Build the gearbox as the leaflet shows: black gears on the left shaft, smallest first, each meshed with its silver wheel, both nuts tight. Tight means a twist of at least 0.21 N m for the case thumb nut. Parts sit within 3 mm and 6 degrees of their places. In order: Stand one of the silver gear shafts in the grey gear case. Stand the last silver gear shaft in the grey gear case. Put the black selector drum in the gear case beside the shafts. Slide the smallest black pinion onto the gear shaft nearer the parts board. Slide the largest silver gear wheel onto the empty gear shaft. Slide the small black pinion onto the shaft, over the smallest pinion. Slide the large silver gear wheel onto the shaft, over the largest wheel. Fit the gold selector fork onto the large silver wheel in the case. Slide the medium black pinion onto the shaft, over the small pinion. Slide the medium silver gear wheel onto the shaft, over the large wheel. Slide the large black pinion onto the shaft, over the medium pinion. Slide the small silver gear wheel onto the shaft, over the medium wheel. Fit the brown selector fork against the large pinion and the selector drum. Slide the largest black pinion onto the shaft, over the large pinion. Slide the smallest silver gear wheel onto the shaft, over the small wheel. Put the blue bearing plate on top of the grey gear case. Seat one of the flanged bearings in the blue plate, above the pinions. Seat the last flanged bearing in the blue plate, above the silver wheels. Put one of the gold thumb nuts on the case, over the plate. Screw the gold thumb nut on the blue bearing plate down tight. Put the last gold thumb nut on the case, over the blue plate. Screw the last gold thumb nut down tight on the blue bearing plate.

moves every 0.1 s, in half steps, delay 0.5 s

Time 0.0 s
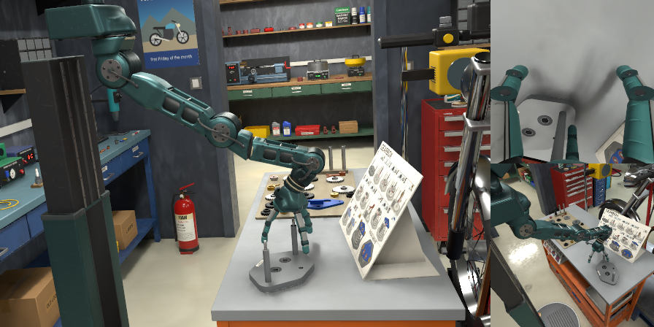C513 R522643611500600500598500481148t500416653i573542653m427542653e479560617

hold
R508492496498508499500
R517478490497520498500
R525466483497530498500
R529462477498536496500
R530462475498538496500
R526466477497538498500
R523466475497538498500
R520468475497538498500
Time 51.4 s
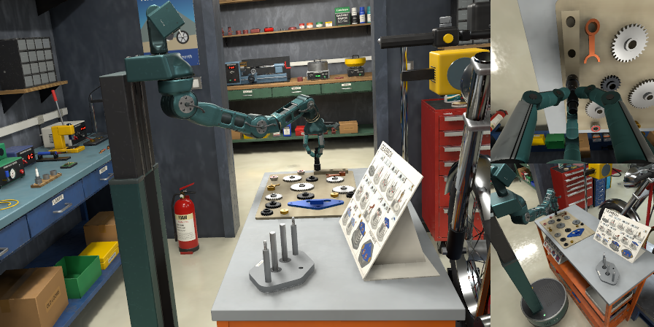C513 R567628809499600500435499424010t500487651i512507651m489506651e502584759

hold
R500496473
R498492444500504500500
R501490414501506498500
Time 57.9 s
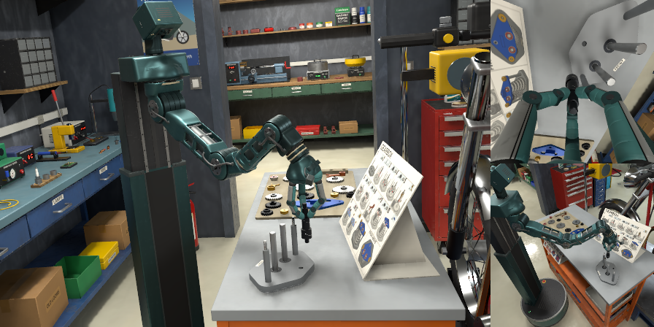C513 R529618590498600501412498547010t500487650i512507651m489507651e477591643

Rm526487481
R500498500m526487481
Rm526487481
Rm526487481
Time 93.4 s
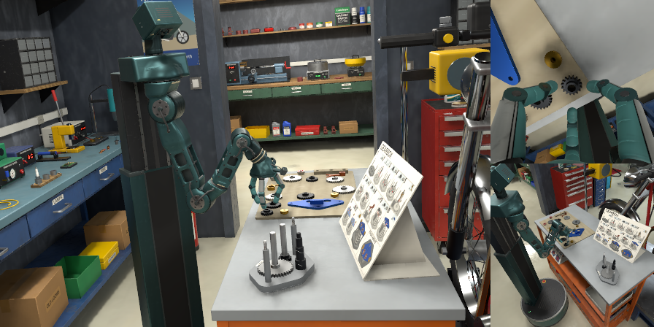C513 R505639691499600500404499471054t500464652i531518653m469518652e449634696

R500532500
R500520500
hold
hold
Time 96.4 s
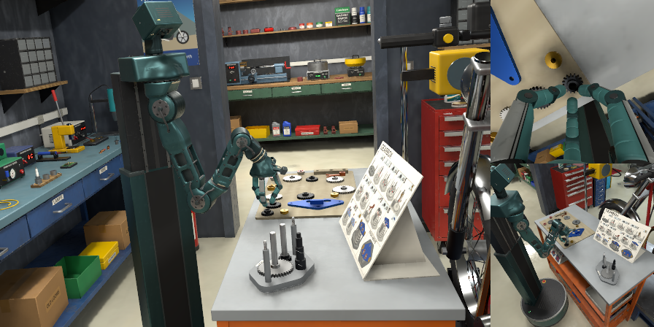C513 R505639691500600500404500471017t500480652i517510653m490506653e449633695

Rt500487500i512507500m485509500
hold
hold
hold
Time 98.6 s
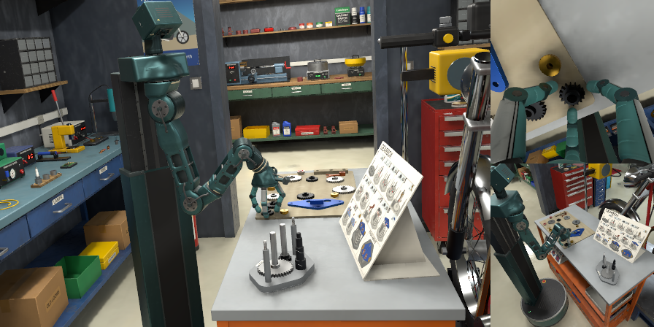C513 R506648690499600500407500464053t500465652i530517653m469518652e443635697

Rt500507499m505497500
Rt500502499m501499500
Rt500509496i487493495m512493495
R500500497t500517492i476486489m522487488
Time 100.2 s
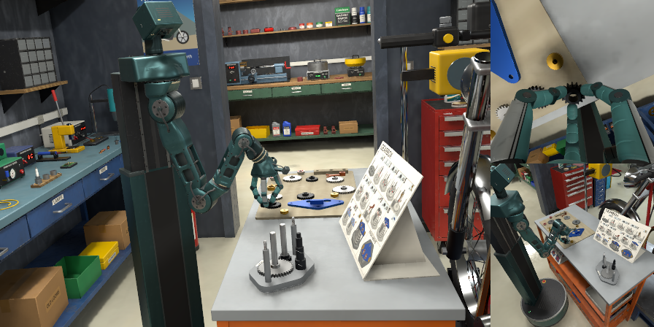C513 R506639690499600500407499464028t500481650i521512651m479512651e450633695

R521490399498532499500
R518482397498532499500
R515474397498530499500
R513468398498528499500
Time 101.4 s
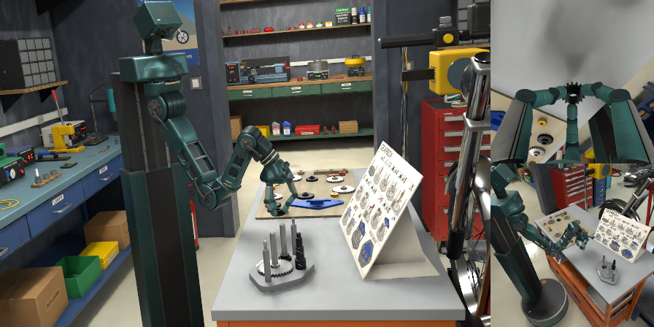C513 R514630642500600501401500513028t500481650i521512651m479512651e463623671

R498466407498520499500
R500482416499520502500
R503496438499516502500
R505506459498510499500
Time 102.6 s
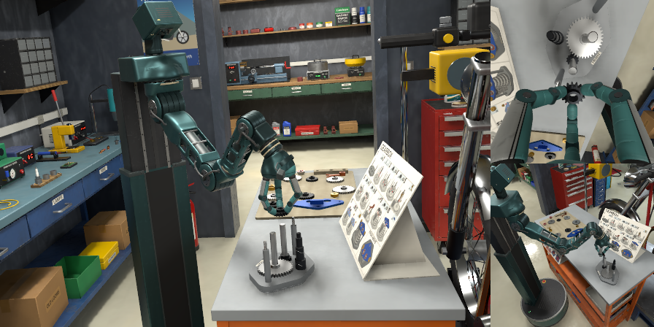C513 R513614595500600501412500548029t500481650i521512651m479512652e469600644

R499516484
R500518497
R499520502
R499518502
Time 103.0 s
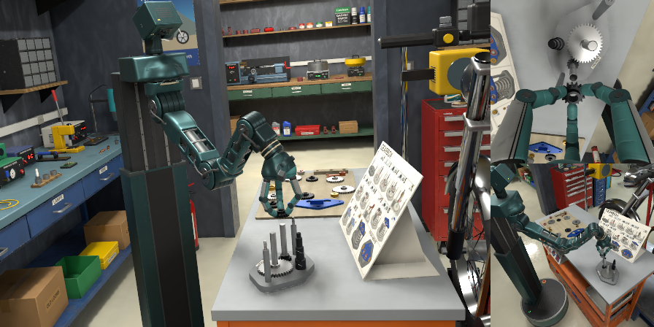C513 R514614591500600500412500548029t500481650i521512651m479512652e469597642

R500510500
hold
hold
hold
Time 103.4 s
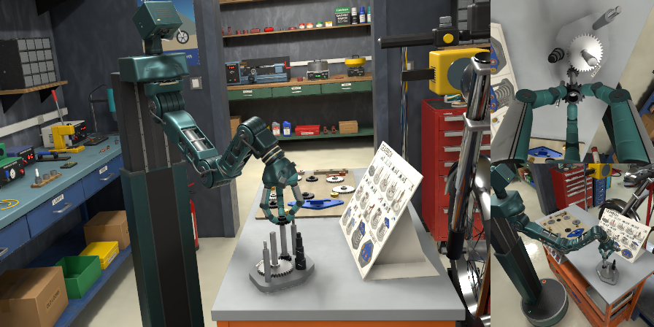C513 R514617586500600501412500548029t500481650i521512651m479512652e468596640

R500518500
R500538500
R497552500
R496556502
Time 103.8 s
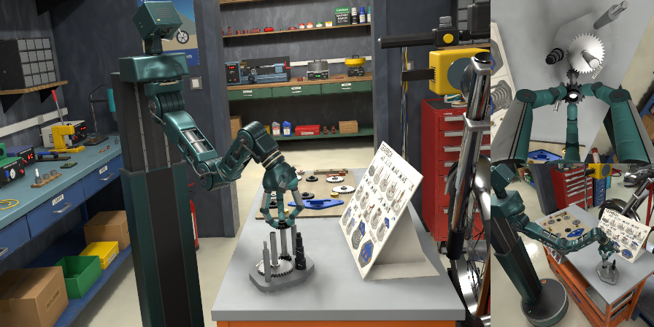C513 R514620586500600500412500548029t500481650i521512651m479512652e467598641

R498558503
R499550502
R500538500
R498526499
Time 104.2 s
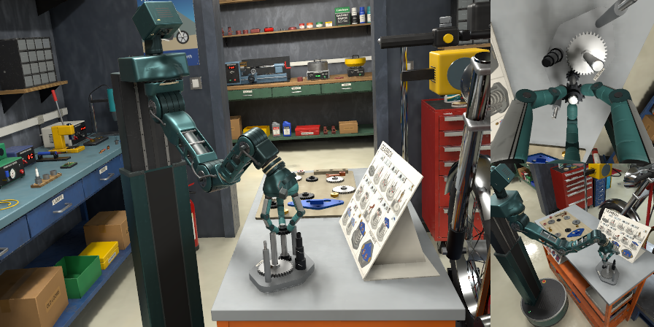C513 R514625586500600500412500548029t500481650i521512651m479512652e467600642

R498514499
hold
hold
hold
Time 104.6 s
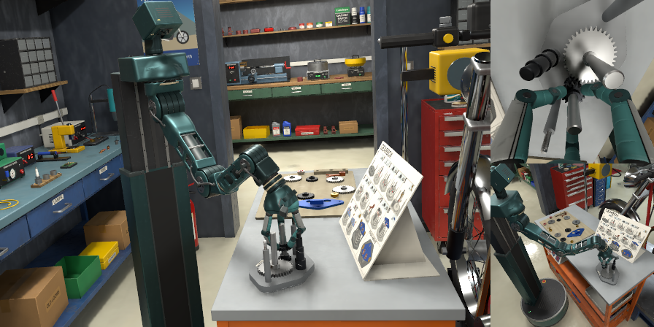C513 R513637587500600500412500548029t500481650i521512651m479512651e465605645

Rt500514493i478487487m524486486
R499496502t500504498i488493495m513492494
Rt500493502i501500500m500500499
R500494500t500488503i505503502m495503501
R500472500t500488503i507504502m493504502
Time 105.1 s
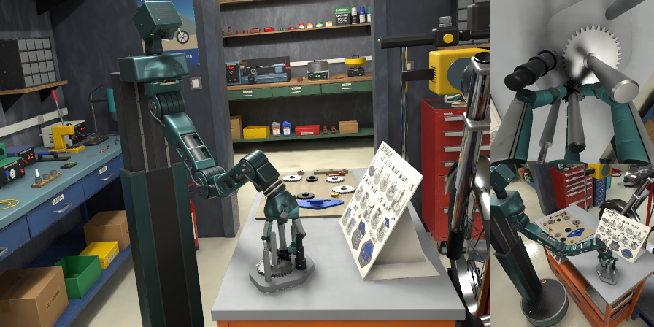C513 R513639587500600500412500548029t500481650i521512651m479512651e464606646

R500446500t500494501i505503501
R501422498t500499500m498501500
R500410500
R502418507
R505436516500496500500
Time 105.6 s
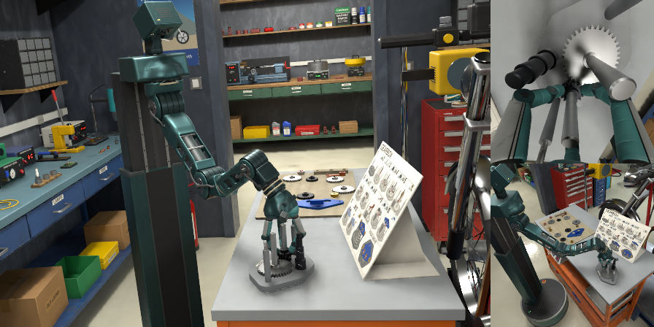C513 R513639587500600500412500548033t500475652i522513651m479512651e464606646

R515458538500490500500
R524472562502486501500
R534486586502480501500
R540498601500478500500t500497500i502501500m497502500
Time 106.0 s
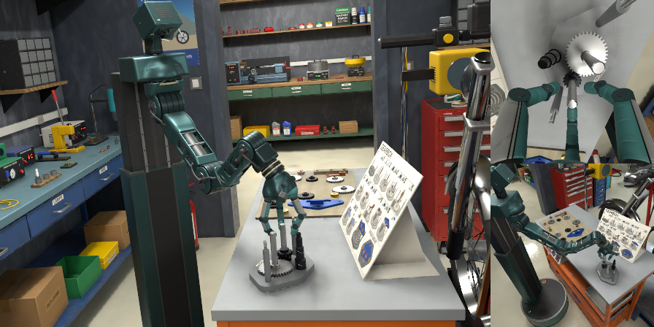C513 R513623587500600500412500548045t500469653i527515652m474515652e466600642

R545510605500478500500t500492500i507504500m492504500
R547516601502478501500t500487500i512507500m488507500
R547516599502480501500t500484500i515508500m486508500
R547514599502482501500t500483500i515509500m485509500
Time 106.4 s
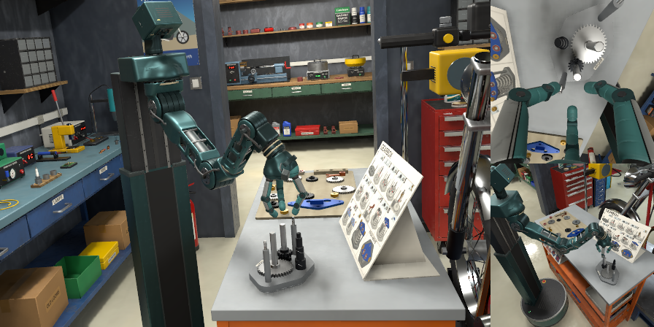C513 R516613594500600500410500543045t500469653i527515652m474515652e470598643

R550514598502482501500t500486500i513507500m487507500
R553514598500480500500
R551518599501480498500
R549518600501482498500
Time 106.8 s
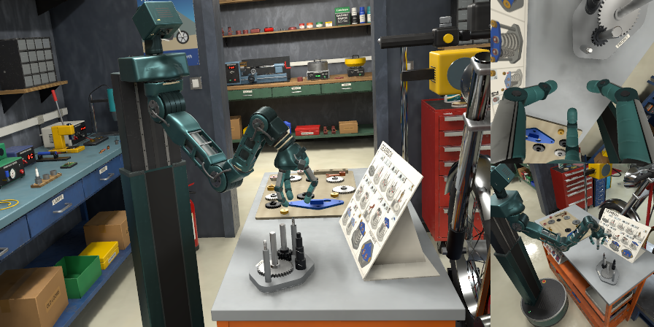C513 R525614616500600499404500527060t500461653i533519653m467519652e476604654

R544520599500482500500
R544522599502482501500
R546522600503482500500
R547520601501482498500
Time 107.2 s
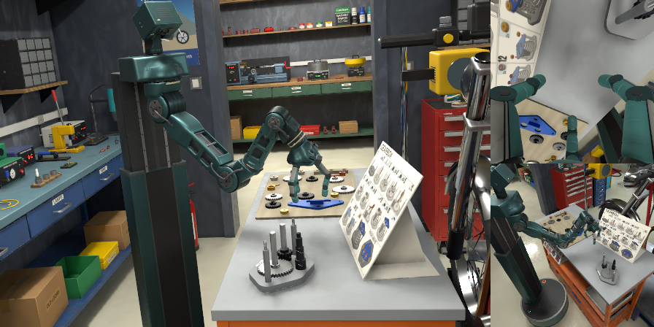C513 R536617638500600499401500513096t500443653i549528653m451528652e481608666

R547520601500482500500
R547520601500482500500
R546520600501482498500
R543522601501482498500
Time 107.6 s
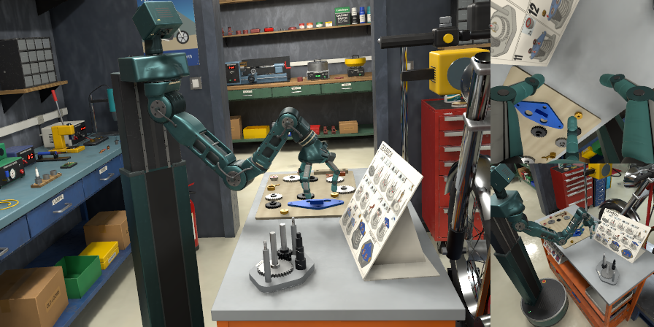C513 R546622659499600500400499499099t500442653i550529653m450529652e485610677

R543524601501484498500
R546524603501484498500
R548522604501484498500
R547522601500484497500
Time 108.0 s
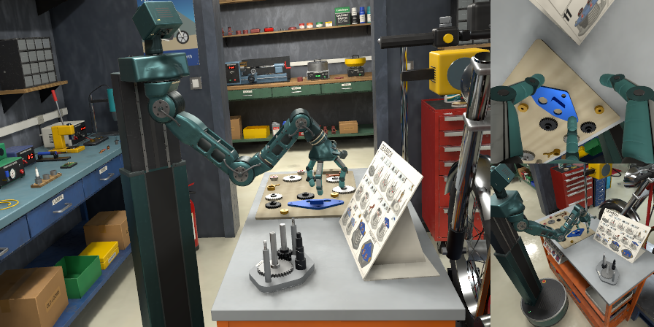C513 R557626681499600500401499485099t500442653i550529653m450529652e489609689

R547522599500486497500
R544522596501486498500
R540520588501488498500
R536516576501488498500
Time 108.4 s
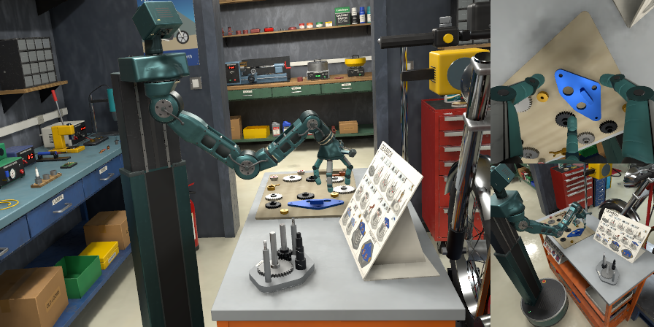C513 R567631703499600500404499473099t500442653i550529653m450529652e493606700

R528512557501492498500
R517508537501494498500
R508504516
hold
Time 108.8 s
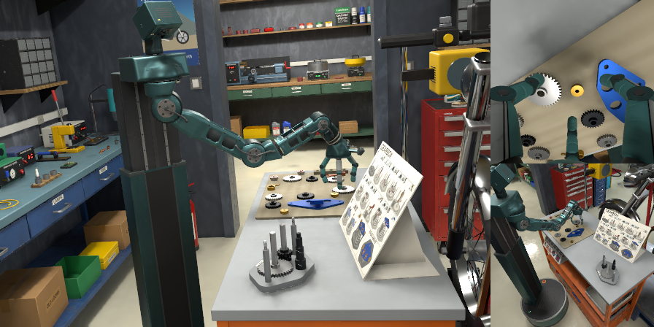C513 R577637725499600500407499462099t500442653i550529653m450529652e498598710

R500500500
hold
hold
R500506500500494500500
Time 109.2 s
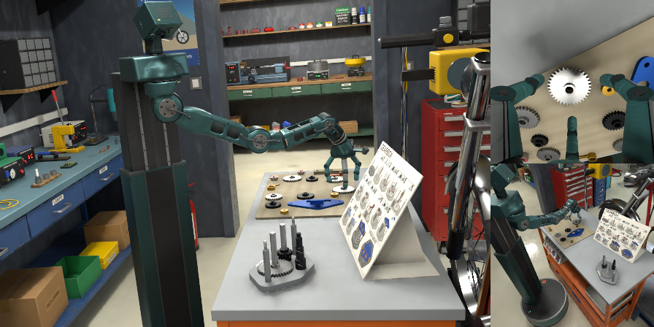C513 R582640738499600500410499456099t500442653i550529653m450529652e503588717

R500512500500490500500
R500522500501490498500
R499530502501492498500
R497530500
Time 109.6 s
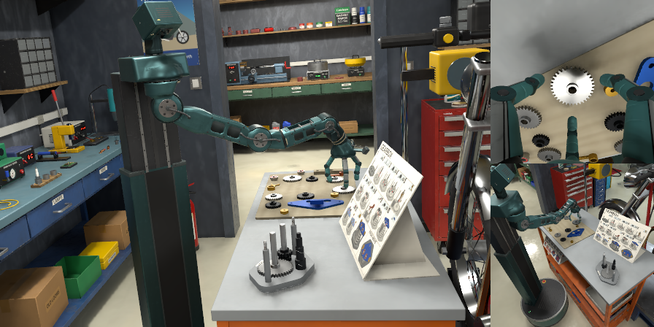C513 R583640739500600500410500456099t500442653i550529653m450529652e503588717

R497522500
R498514499
hold
hold
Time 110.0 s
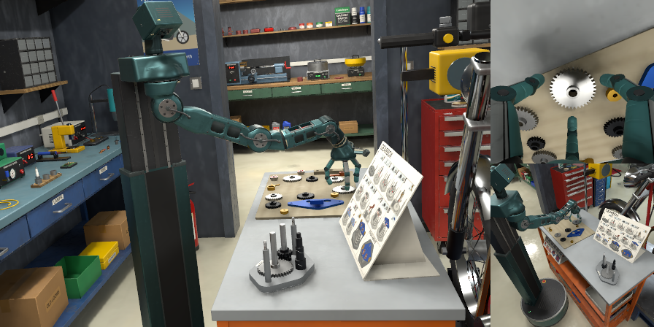C513 R583643739500600500413500450099t500442653i550529653m450529652e503588717

Rt500503500i498499500m503499500
Rt500508500i493496500m507496500
Rt500512500i490494500m511494500
Rt500510500i490494500m511494500
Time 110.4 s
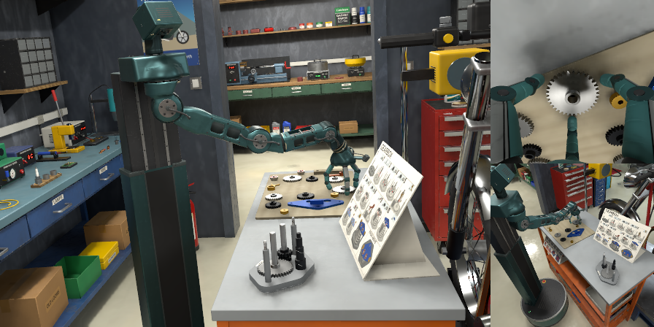C513 R582647739500600500414500450099t500442653i550529652m450529652e503589717

Rt500499500i490494500m499500500
Rt500504499i495497499m506497499
Rt500515497i483490497m519489497
Rt500525494i472484492m531482492
Rt500526494i470482491m534480490
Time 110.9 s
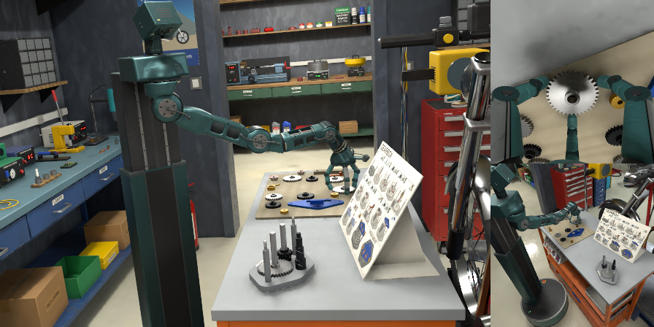C513 R582647739500600500414500450085t500450653i544525652m455526652e503589717

hold
Rt500522494i472484489m530483489
hold
hold
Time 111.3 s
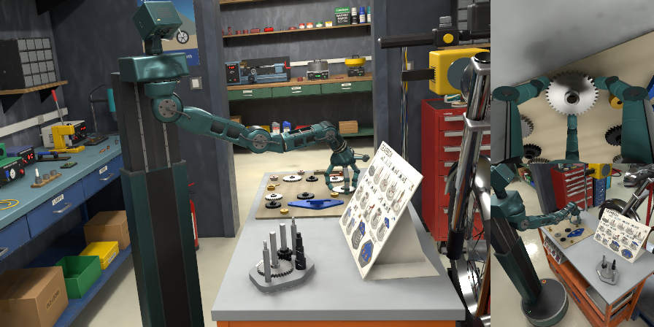C513 R582647739500600500414500450082t500451652i541524652m455526652e503589717

hold
R499504502
R499488502
R499470502
R502456501
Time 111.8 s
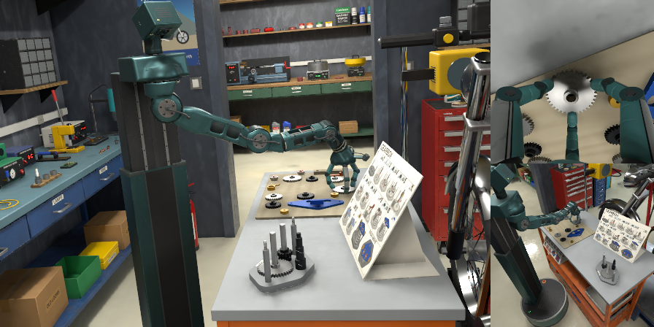C513 R582647739500600500414500450069t500458651i536521652m461522652e503589716

R502456501
R500470500
hold
hold
hold
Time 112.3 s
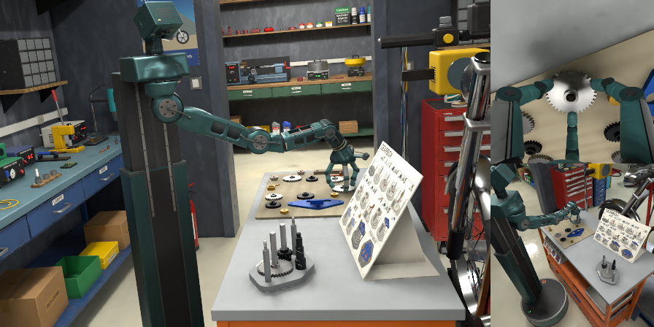C513 R582645739499600500414500449069t500458651i536521652m461522652e502590717

R493478485
R486456468
R479434447
R475418435500502500500
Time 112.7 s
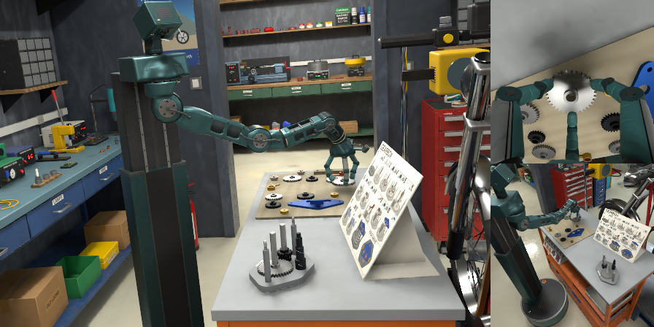C513 R582639739500600500414500450069t500457652i536521652m461522652e503588717

R473412428
R470412429499502502500
R472418433
R479426440
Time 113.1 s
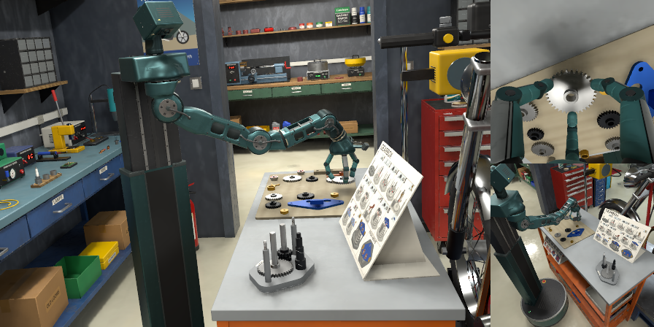C513 R581635736500600500414500450069t500457652i536521652m461522652e502590715

R486446455
R492464470
R496482485
R498492496500502500500
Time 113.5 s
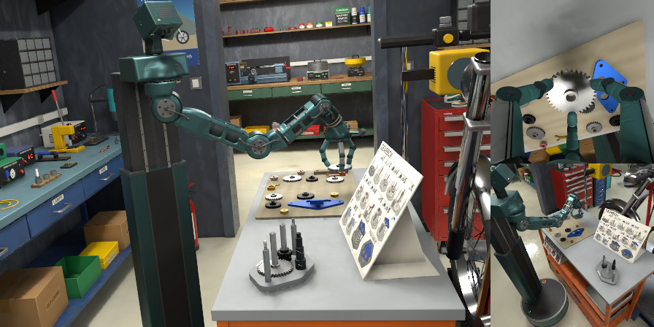C513 R576617722501600500413501451070t500457652i536521652m461522652e502592708

hold
hold
B499500499
B495500491
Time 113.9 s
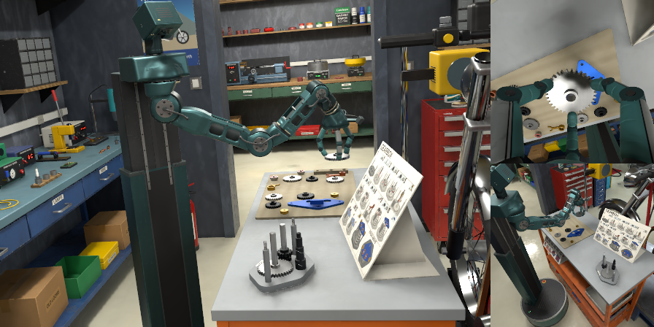C513 R573606712500600500413500451070t500457652i536521652m461522652e505588702

B487500476
B478501459
R494494501 B471501445
B466502437
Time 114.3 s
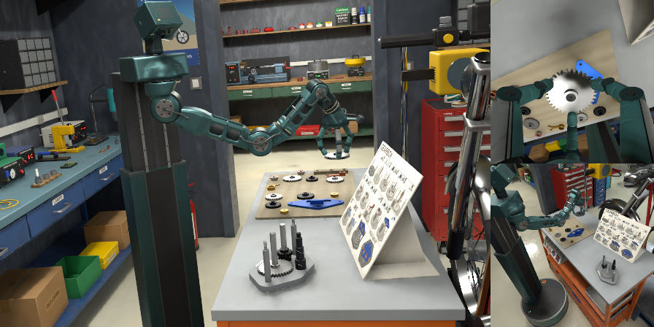C513 R573605711500600500412500452070t500457652i536521652m461523652e505588702

B463502432
R498496499 B464502432
B467502438
B472502448
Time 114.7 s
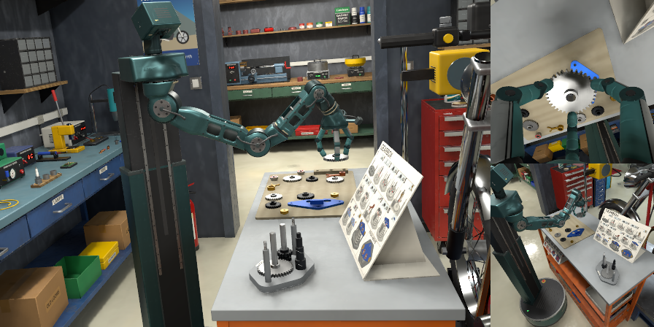C513 R570606705500600500410500457070t500457652i536521652m461523652e501588701

B479501463
R500498500 B488501479
R502500501 B499500491
R503500500 B513500488
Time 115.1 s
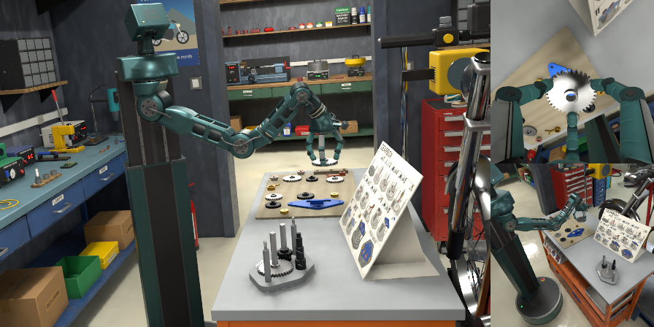C513 R556605689500600500403500476070t500457652i536521652m461523652e489588698

B528500475
B541499459
R496500485 B551498447
B557497441
